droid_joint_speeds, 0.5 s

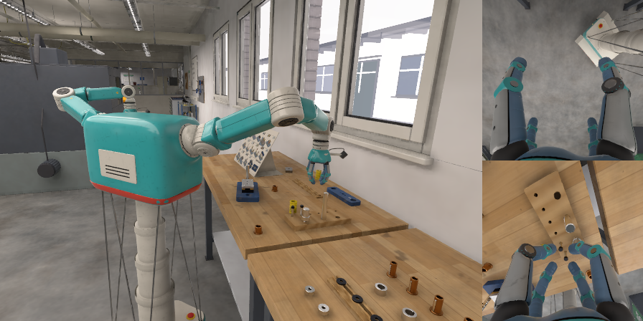R joints 47 120 -65 102 -67 73 21, 289 -615 177, -1 0 -100, -90 43 1, 30, tips 0 -22 123, 21 0 123, 0 22 123, -22 0 123. L joints 67 109 -45 129 -62 95 -48, 290 401 278, 0 0 -100, 0 -100 0, 126, tips 0 73 123, 73 0 123, 0 -73 123, -73 0 123. Torso joints 499. Base. Camera -753 -842 529, 85 46 -26, 48 -88 1

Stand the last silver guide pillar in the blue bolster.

[-0.02, 0.00, -0.04, -0.15, 0.06, 0.00, -0.15, 0.76, 0.000, 0.000, 0.000, 0.000, 0.000, 0.000, 0.000, 0.000, 0.000, 0.000, 0.000, 0.000, 0.00, 0.00, 0.00, 0.00, 0.00, 0.00, 0.00, 0.00, 0.000, 0.000, 0.000, 0.000, 0.000, 0.000, 0.000, 0.000, 0.000, 0.000, 0.000, 0.000, 0.000, 0.000, 0.000, 0.000]
